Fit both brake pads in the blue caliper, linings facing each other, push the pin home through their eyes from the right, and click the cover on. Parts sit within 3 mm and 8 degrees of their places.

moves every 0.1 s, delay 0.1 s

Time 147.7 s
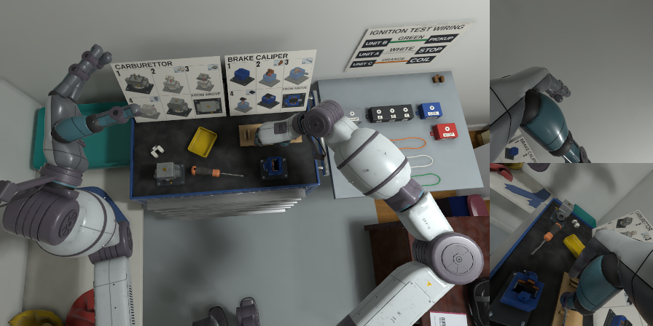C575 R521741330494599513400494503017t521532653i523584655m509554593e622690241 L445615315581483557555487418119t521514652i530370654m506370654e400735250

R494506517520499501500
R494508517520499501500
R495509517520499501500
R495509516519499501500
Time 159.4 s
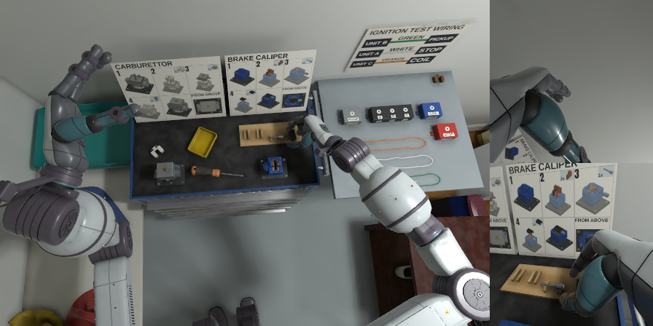C575 R543756341440580501501499600019t522530653i523586654m509554593e639703218 L445615315581483557555487418119t521514652i530370654m506370654e400735250

hold
R501500500500500500500
hold
hold
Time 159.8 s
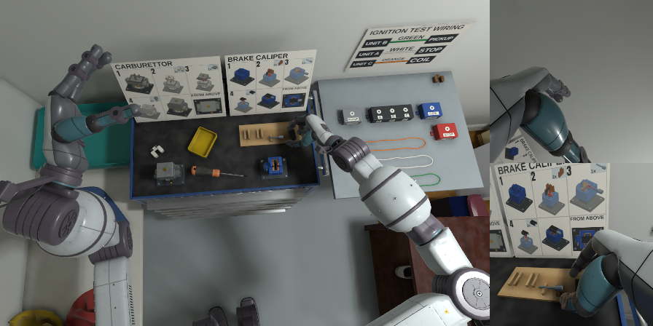C575 R543756341438579502504501600019t522530653i523586654m509554593e638703218 L445615315581483557555487418119t521514652i530370654m506370654e400735250

R495504501i500501500
R491509501t499504500i500497500
R490511501t500504500
R492509501t500504500
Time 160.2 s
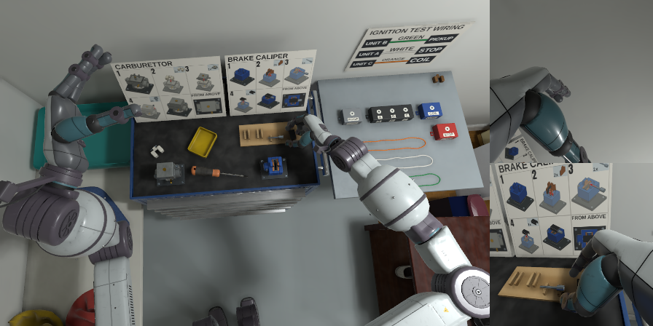C575 R541758342438579502504501600019t522531653i523586654m509554593e638702220 L445615315581483557555487418119t521514652i530370654m506370654e400735250

R493507500t500504500i500497500
R495506500i500497500
R497504500t500503500
R498503500t500503500i500497500
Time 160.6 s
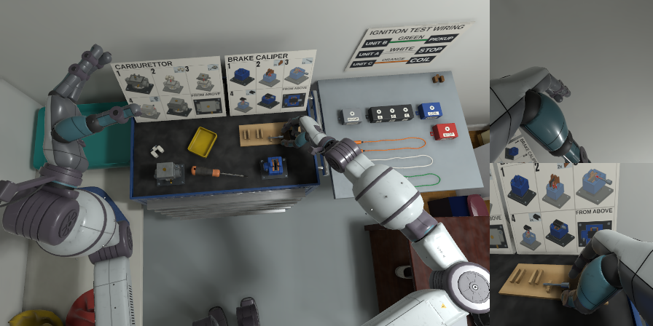C575 R538761342438579501504501600011t522536653i523582654m509554593e637702222 L445615315581483557555487418119t521514652i530370654m506370654e400735250

Rt500503500i500497500
R499501500t500503500
Rt500503500i501497500
Rt499503500i500497500
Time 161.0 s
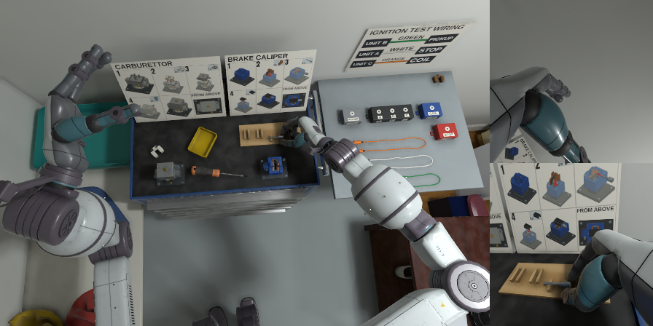C575 R538762342438579501504501600006t522540653i523578654m509554593e636702222 L445615315581483557555487418119t521514652i530370654m506370654e400735250

Rt499503500i500497500
Rt500499500i500497500
Ri500497500
Ri500497500
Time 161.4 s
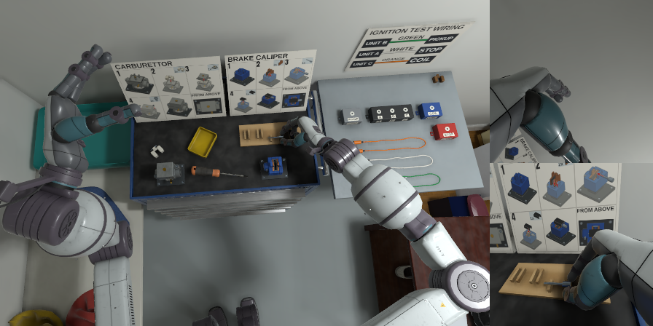C575 R538762342438579501504501600002t521542653i524575655m509554593e636702222 L445615315581483557555487418119t521514652i530370654m506370654e400735250

Ri500496500
hold
Rt500502500i500499500
Rt501506498i501496498m500500498
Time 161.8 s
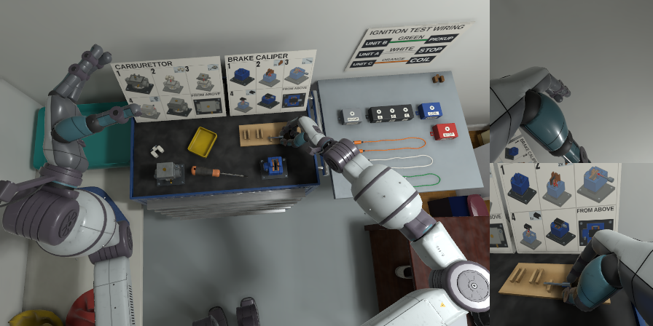C575 R538762342438579502504501600003t521540653i524572655m509554593e636702222 L445615315581483557555487418119t521514652i530370654m506370654e400735250

Rm500499496
Rt500506499i501494499
Ri501495499m500500496
Rm500500496
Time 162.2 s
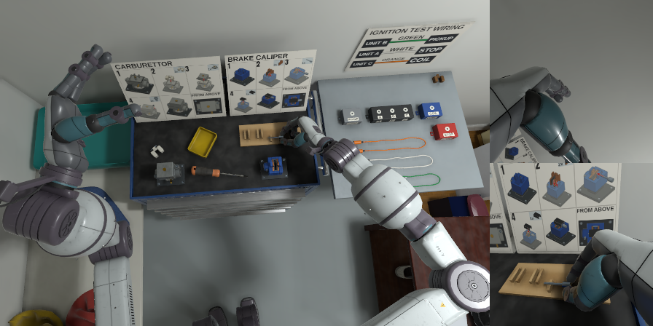C575 R538762342438579502504501600000t522543652i524571654m509554589e636702222 L445615315581483557555487418119t521514652i530370654m506370654e400735250

Rm500500496
Rm500500496
R500499500
R501496499t501505499m500500496
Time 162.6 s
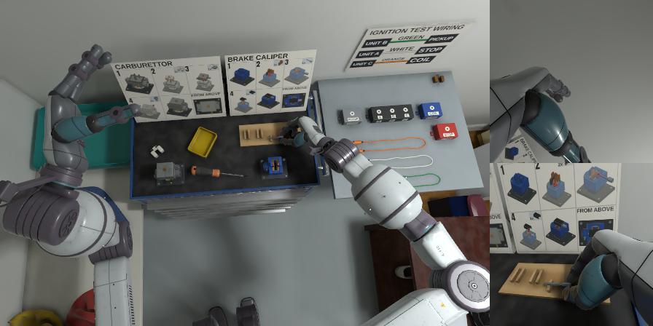C575 R538762342438579502504501600000t521543653i525571655m509554585e636702222 L445615315581483557555487418119t521514652i530370654m506370654e400735250

R504490497
R508484494
R516481484t501506498i500494498m500502498
R521480474
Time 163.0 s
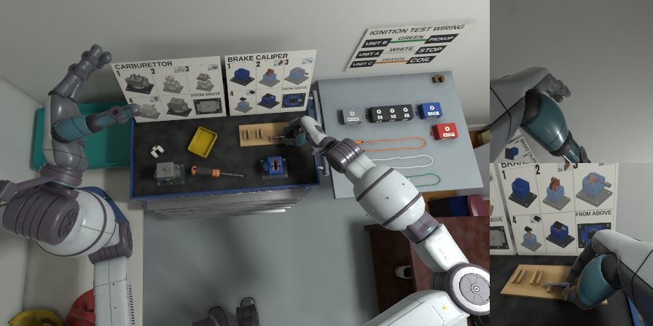C575 R539759341438579502504501600000t521543653i525571655m509554581e638702220 L445615315581483557555487418119t521514652i530370654m506370654e400735250

R524481465
R521483461500499500500t501507498i501493498
R514489461t502508498i502492498
R506495464t502510497i502490497
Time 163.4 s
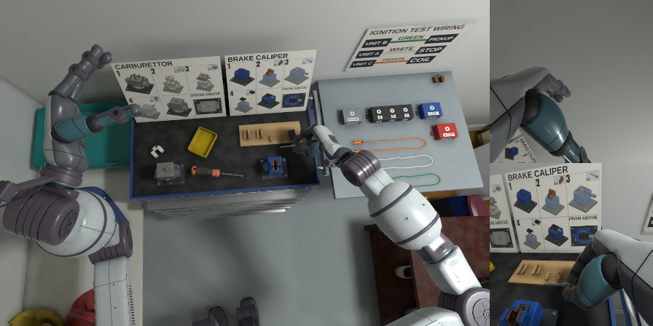C575 R548751328438579502504500600000t521543653i524571654m509556579e645708205 L445615315581483556555487417119t521514652i530370654m506370654e400735250

R501498472t502511497i502489496m500500499
R500500480t502513497i501488496
R500500490t502513496i501487496
Rt502509497i501492497
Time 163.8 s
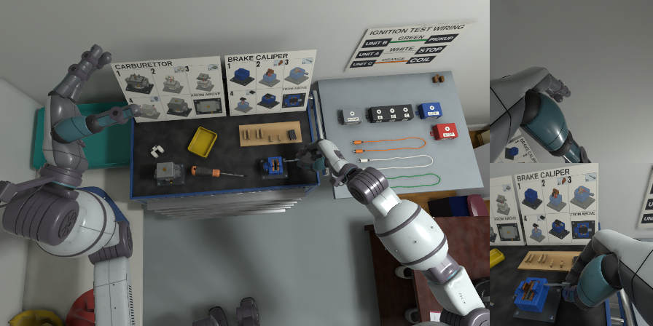C575 R550749316438579502504500600000t521543653i525570654m509556579e648714194 L445615315581483556555487417119t521514652i530370654m506370654e400735250

Rt502505498i501495498
hold
R499500500499500501500m500500501
R499501499499500503500t501506499e502497498
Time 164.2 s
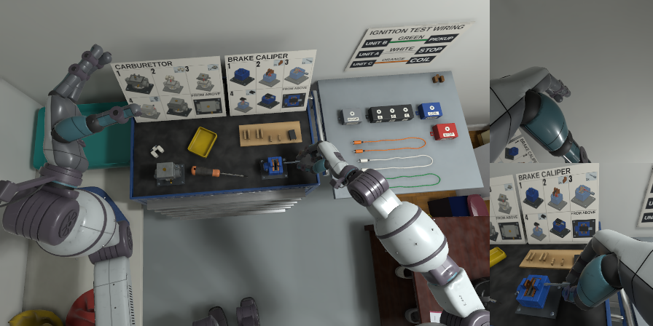C575 R550749315438579501503501600000t522543653i524571654m509556579e648715193 L445615315581483557555487418119t521514652i530370654m506370654e400735250

R498503499500501505500
R497504499500501504500
R497501499
R497499500
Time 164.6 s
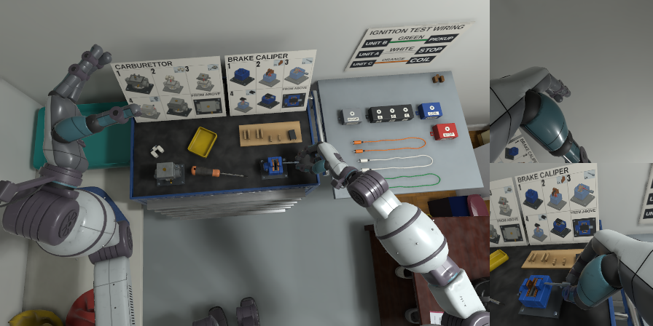C575 R549750315435576502504502600000t522543653i525571654m509556579e648714192 L445615315581483557555487418119t521514652i530370654m506370654e400735250

hold
hold
hold
hold
R500500500500499500500
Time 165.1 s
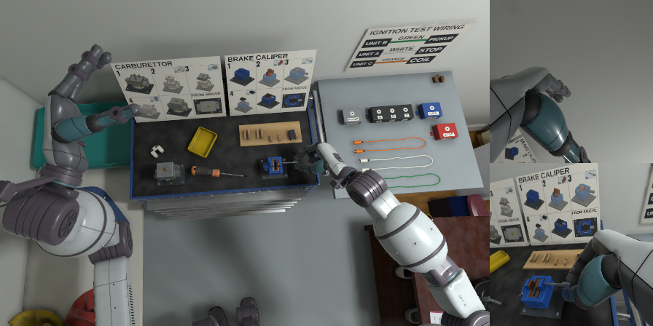C575 R548750315434575502504502600000t522543653i525571654m509556579e648714193 L445615315581483557555487418119t521514652i530370654m506370654e400735250

R500500500500497499500
R499501500
R498501500
R497500499
